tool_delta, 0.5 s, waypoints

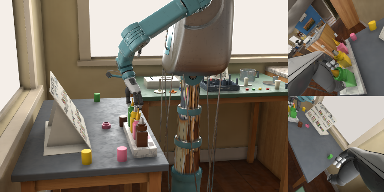R -55 310 2113, 0 100 0, -87 0 -49, 35, tips 16 22 124, 21 72 126, 4 72 125. L -47 463 1483, -1 100 0, -58 0 82, 42, tips 15 -14 124, 22 -72 126, 4 -71 125. Base. Camera 588, 0 26 96, 100 -1 0

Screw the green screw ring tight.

R500500500500500500501t500499500 L499500501500501396511t500502500i500490500m500491500
